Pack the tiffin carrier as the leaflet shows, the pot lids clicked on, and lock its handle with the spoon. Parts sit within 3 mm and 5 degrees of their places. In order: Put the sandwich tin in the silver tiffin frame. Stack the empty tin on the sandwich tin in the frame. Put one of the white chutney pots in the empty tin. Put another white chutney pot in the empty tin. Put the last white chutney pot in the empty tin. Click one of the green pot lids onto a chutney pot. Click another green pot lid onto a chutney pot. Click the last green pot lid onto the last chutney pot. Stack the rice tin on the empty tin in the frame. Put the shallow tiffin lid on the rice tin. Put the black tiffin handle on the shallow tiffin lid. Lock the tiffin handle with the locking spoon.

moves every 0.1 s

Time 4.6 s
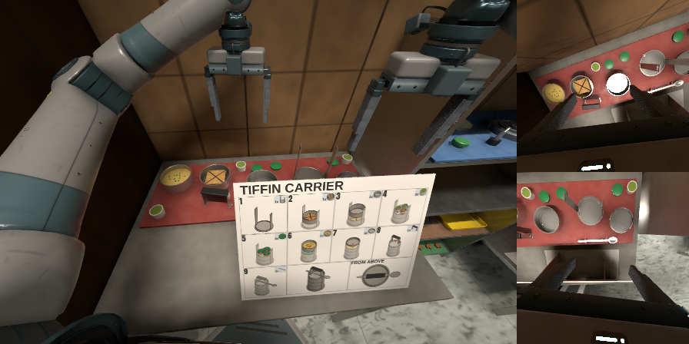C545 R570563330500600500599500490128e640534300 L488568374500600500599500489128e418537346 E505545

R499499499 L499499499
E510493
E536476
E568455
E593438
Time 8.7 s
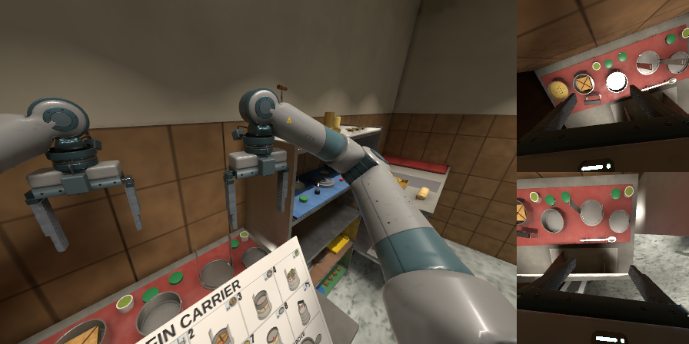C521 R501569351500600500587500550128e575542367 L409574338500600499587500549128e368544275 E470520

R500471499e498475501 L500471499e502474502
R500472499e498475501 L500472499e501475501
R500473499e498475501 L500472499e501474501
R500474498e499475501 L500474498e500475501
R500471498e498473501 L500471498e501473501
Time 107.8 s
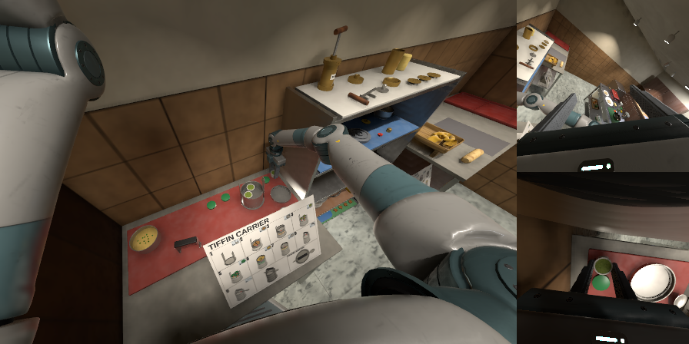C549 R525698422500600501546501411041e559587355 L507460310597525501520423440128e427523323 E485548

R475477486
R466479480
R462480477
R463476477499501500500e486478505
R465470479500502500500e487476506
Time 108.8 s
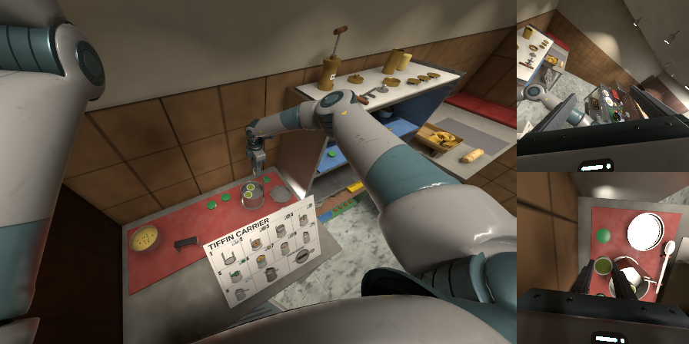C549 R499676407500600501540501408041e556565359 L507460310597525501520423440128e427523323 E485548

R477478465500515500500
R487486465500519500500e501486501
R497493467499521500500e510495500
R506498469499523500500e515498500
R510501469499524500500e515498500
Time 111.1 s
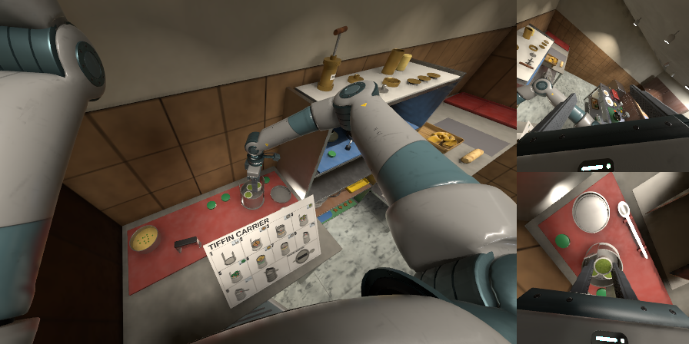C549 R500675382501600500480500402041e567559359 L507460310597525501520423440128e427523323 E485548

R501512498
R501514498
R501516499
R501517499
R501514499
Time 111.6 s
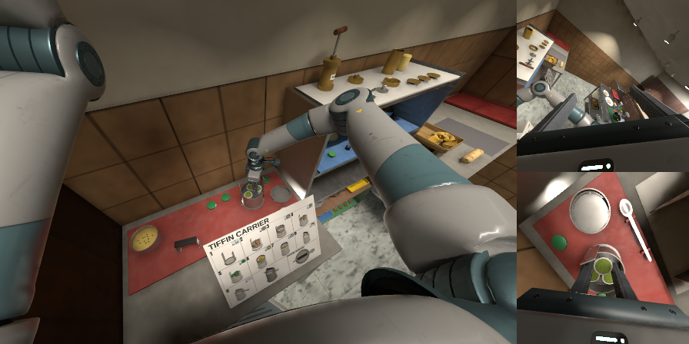C549 R500682382501600500480500402041e566563359 L507460310597525501520423440128e427523323 E485548

R501511499
hold
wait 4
R499499498
R499500498
R499502498
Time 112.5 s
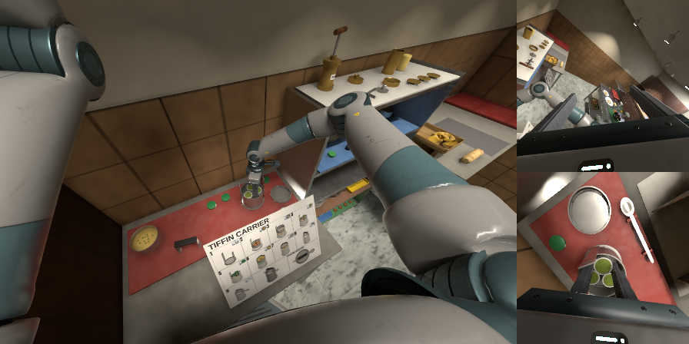C549 R501684382501600500480500402041e565566359 L507460310597525501520423440128e427523323 E485548

R500503498
R500503498
R500503498
R499504498
R499504498
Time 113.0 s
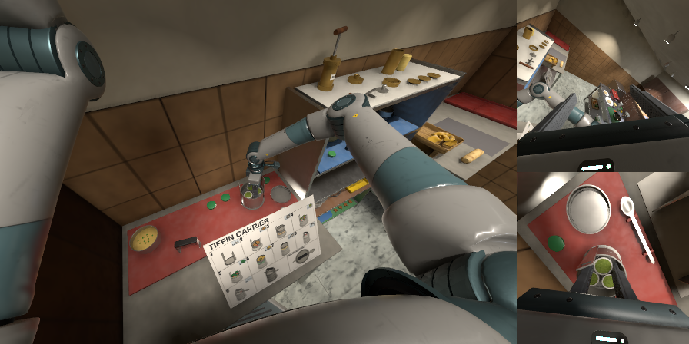C549 R500686381501600500480500402041e565567359 L507460310597525501520423440128e427523323 E485548

R499504498
R500503498
R500503499
R500503499
R499503499
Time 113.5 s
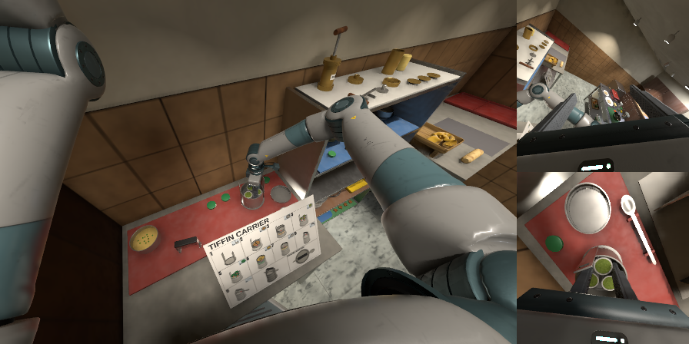C549 R500688381501600500480500402041e564568359 L507460310597525501520423440128e427523323 E485548

R499503499
R499503499
R500504499
R500503498
R500499499
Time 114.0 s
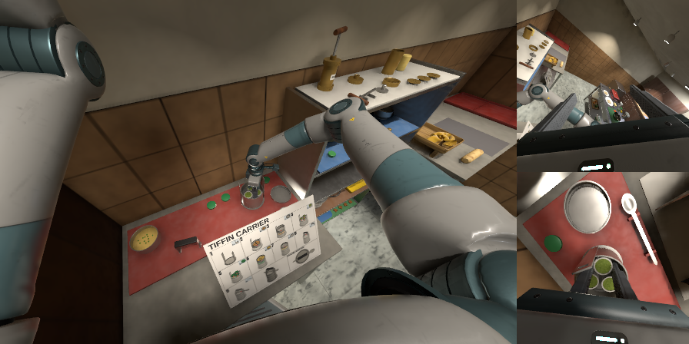C549 R500689381501600500480500402041e564569359 L507460310597525501520423440128e427523324 E485548

hold
hold
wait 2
R500499498
hold
R501499498
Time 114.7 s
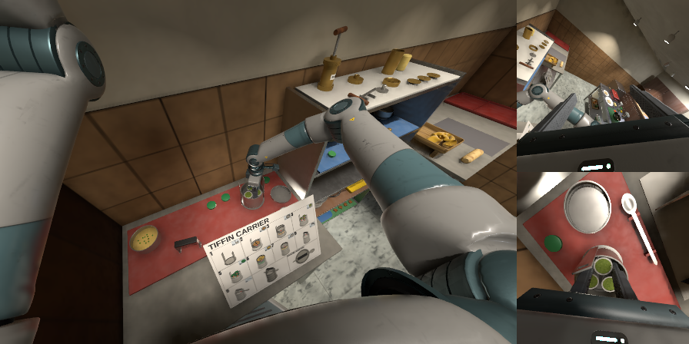C549 R500689381501600500480501402041e564569359 L507460310597525501520423440128e427523324 E485548

hold
R501499499500501500500
hold
hold
R500499498500500500514
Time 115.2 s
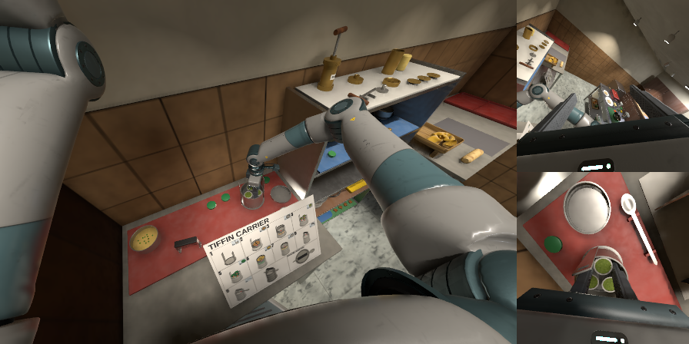C549 R501689381500600500479500402041e564569359 L507460310597525501520423440128e427523323 E485548

R500499498500500500505
R500499498500500500496
hold
R499498499500500500497
hold
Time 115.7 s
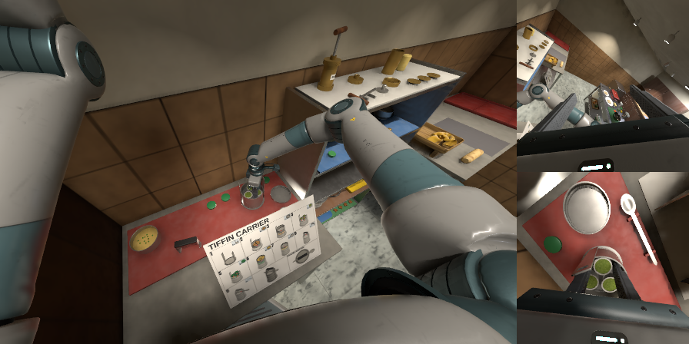C549 R501689381500600500479500402046e564569359 L507460310597525501520423440128e427523323 E485548

hold
R500499499
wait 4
R500494498
R500488498
R499480499
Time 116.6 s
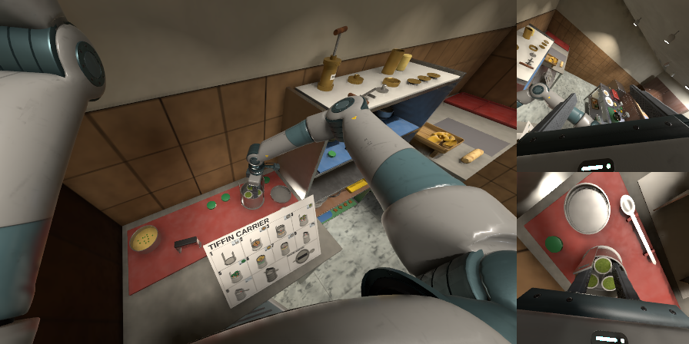C549 R501688381500600500479500402046e565568359 L507460310597525501520423440128e427523323 E485548

R500474499
R500471499
R501470498
R500474498
R500480498
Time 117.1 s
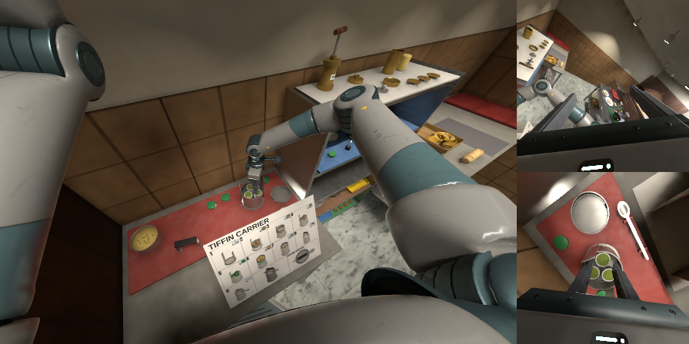C549 R501676381500600500479500402046e568561359 L507460310597525501520423440128e427523324 E485548

R500488499
R500494499
hold
hold
hold
R496499505500495500518
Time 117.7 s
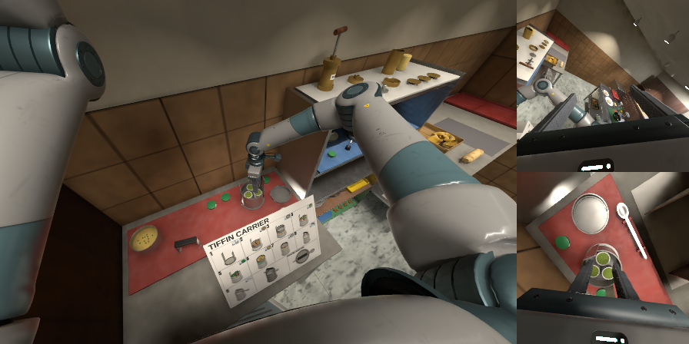C549 R501674381500600500479500402046e568560359 L507460310597525501520423440128e427523323 E485548

R493499511500491500500
R488499520500485500500
R486499525500481500500
R486499528500479500500
R487499528501478500500
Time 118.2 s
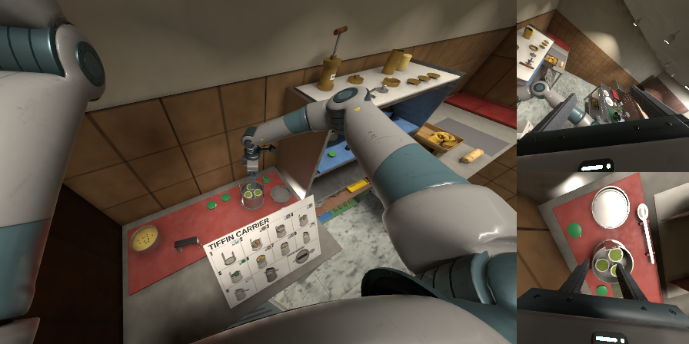C549 R496674391500600500503500400064e563563359 L507460310597525501520423440128e427523323 E485548

R490499528501478500500
R495502528501479500500
R505507531501480500500
R517515532501482500500
R525521530501485500500
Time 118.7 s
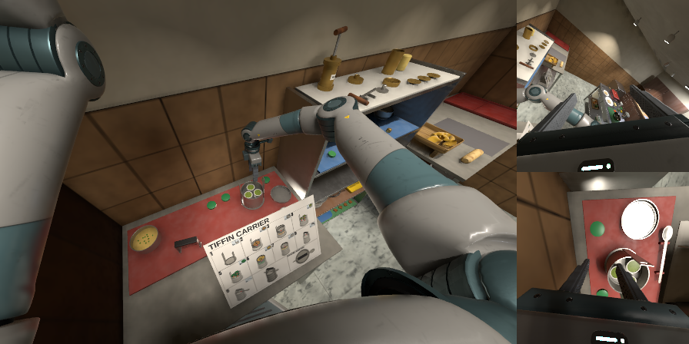C549 R496677403501600500529500404064e558569359 L507460310597525501520423440128e428523324 E485548

R528524527501488500500
R527527523501491500500
R525529519
R523532515501497500500
R522535512501498500500
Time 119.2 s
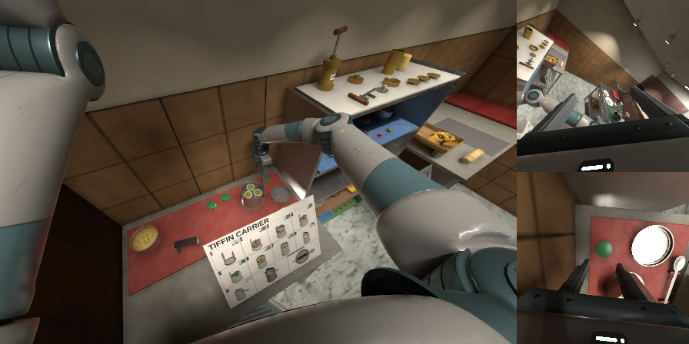C549 R507688412500600500541500409064e558579357 L507460310597525501520423440128e427523323 E485548

R519532509
R514526506
R508515503501499500500
hold
R501500499
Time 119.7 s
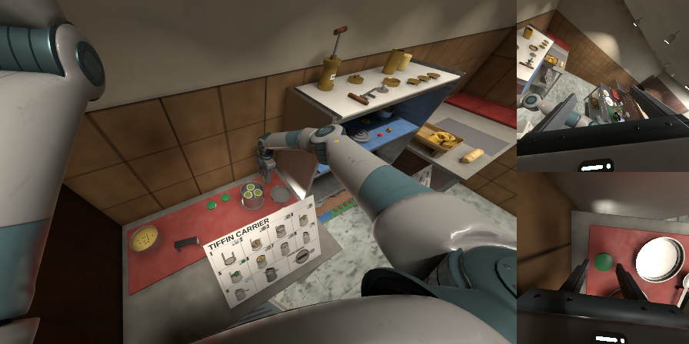C549 R512699415500600501542500409064e556588355 L507460310597525501520423440128e427523323 E485548

hold
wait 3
R501499498
R501500498
R501502498
R501503498
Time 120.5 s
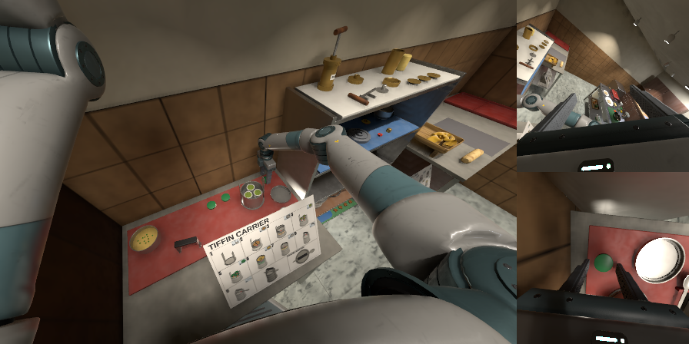C549 R513699416500600501542501409064e557588355 L507460310597525501520423440128e427523323 E485548

R500503497
R501503497
R501503498
R501503498
R500503498
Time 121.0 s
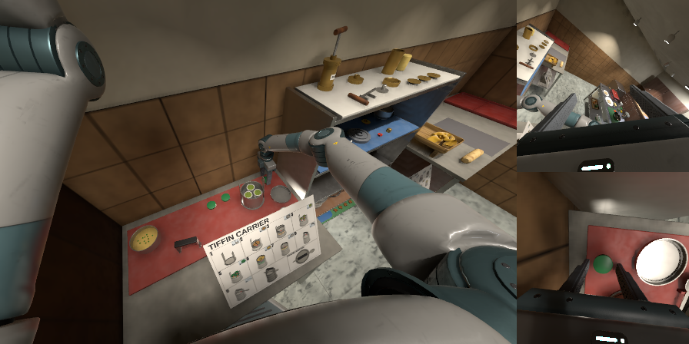C549 R513701415500600501543501409064e556589354 L507460310597525501520423440128e427523323 E485548

R500503498
R500503498
R500503498
R500503498
R499503498
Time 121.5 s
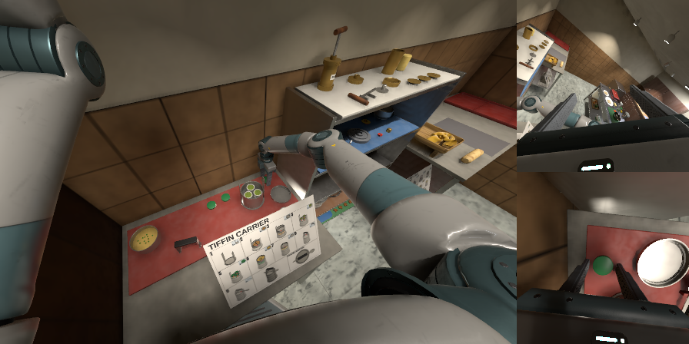C549 R513703415500600501542501409064e555591354 L507460310597525501520423440128e427523323 E485548

R499503498
R500498498
R500498498500500500500
hold
hold
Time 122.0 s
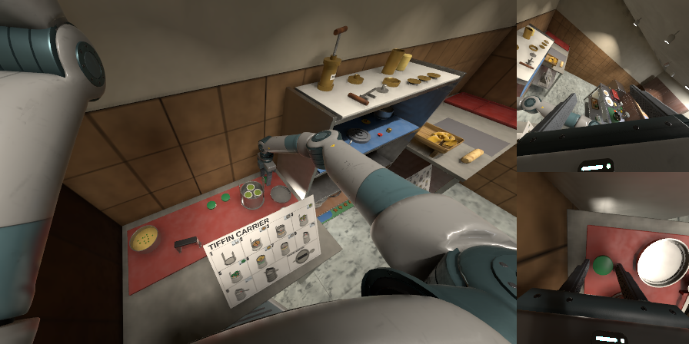C549 R513703415500600500542500409064e555591354 L507460310597525501520423440128e427523323 E485548

hold
hold
R500499498
R500500498
hold
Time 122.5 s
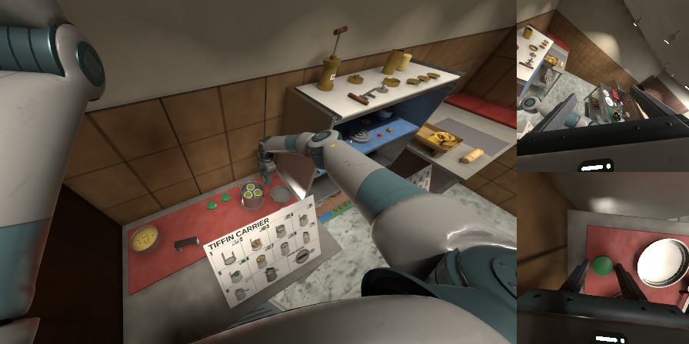C549 R513703415500600501542500409064e555591354 L507460310597525501520423440128e427523323 E485548

hold
hold
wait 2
R500500498500500500474
hold
hold
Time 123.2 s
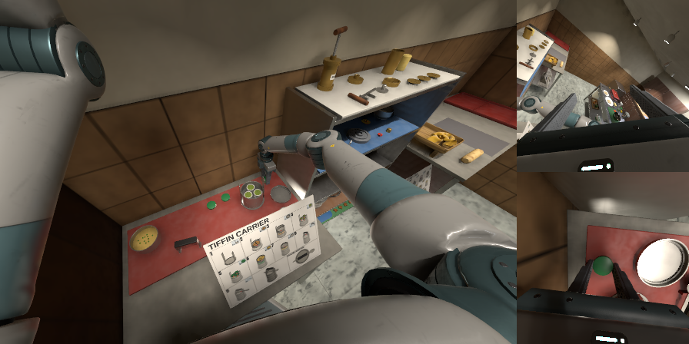C549 R513703415501600500542500409046e554591354 L507460310597525501520423440128e427523324 E485548

hold
hold
hold
R499491498
R499482498
R497469498
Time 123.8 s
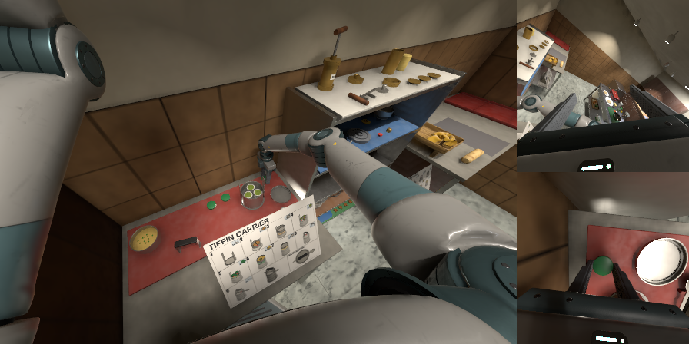C549 R513700415500600500542500409047e556590354 L507460310597525501520423440128e427523323 E485548

R495462496
R489459492500501500500
R483459489500502500500
R475462485
R470465482500503500500
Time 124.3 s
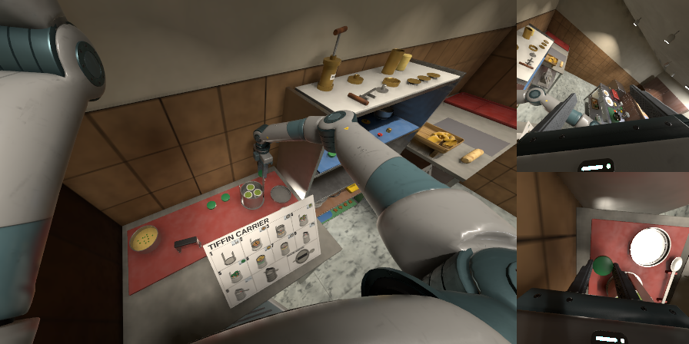C549 R506685412500600501541501409047e560578358 L507460310597525501520423440128e427523323 E485548

R468470477499505500500
R469474473499508500500
R472478468499512500500
R478482464500515500500
R489488464500518500500e502484502
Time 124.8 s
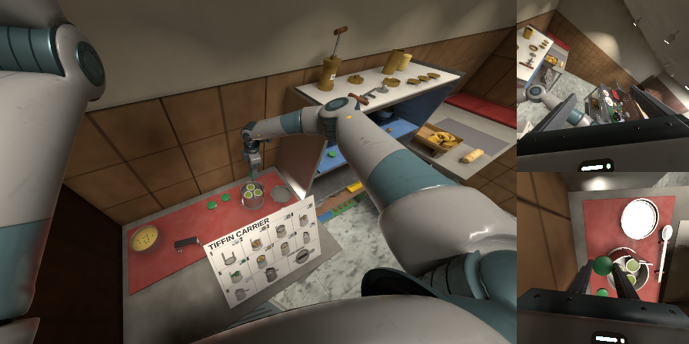C549 R495675400501600501527501404047e559569359 L507460310597525501520423440128e428523323 E485548

R499494466500520500500
R506498468499521500500
R510501469499522500500
R512503468499522500500
R514505468500522500500
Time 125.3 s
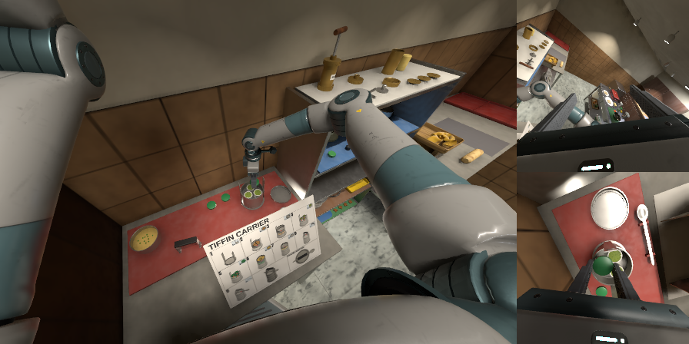C549 R498675387501600501496501400047e564564359 L507460310597525501520423440128e427524323 E485548

R513505472500519500500
R511505479500514500500
R507503487499509500500
hold
hold
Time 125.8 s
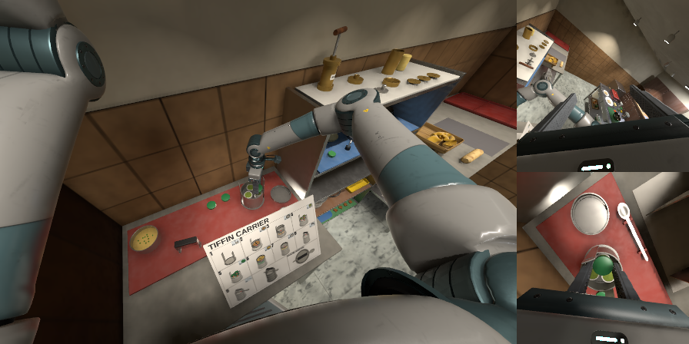C549 R501677381501600500480500402047e569563359 L507460310597525501520423440128e427524324 E485548

R500499498500500500500
hold
hold
hold
R499500499
R499501499
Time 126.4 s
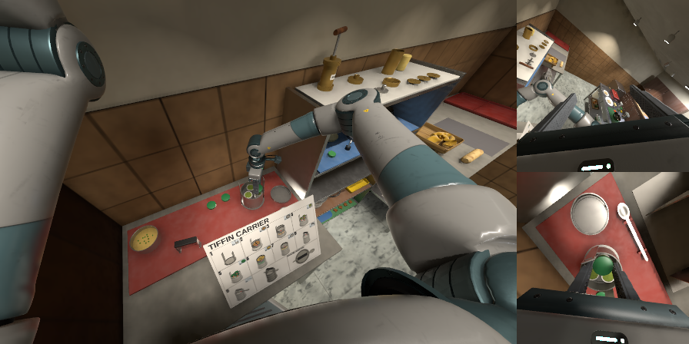C549 R501677381501600500480500402047e570563359 L507460310597525501520423440128e427524324 E485548

R499503499
R500505499
R500506499
R500506499
R500506499
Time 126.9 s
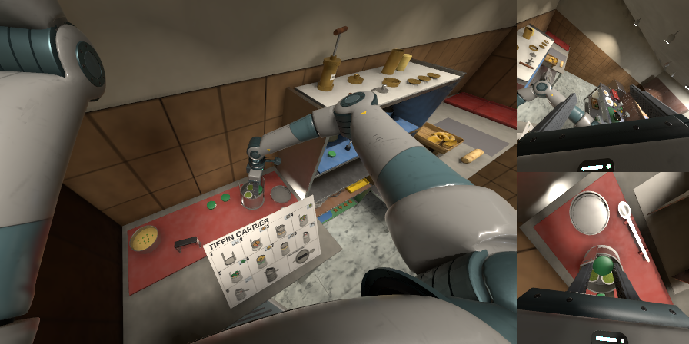C549 R501680381501600500480500402047e569565359 L507460310597525501520423440128e427524323 E485548

R500506499
R500506499
R500506499
R500506499
R499505499
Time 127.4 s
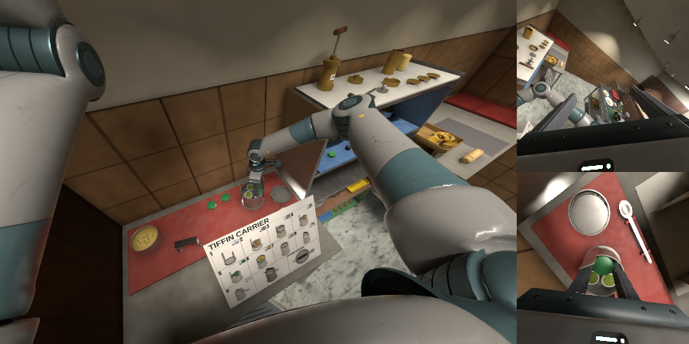C549 R502683381501600500480500402047e568567359 L507460310597525501520423440128e427524324 E485548

hold
hold
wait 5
R500500498
hold
R500501498
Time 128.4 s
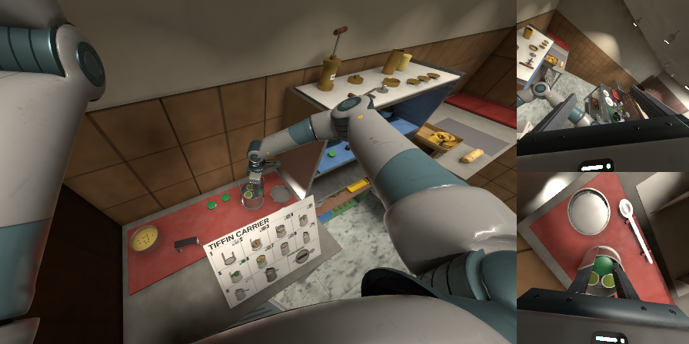C549 R501684381501600500480500402047e568568359 L507460310597525501520423440128e427524324 E485548

R500501499
R500501499
R500501499
R500501498
R500502498
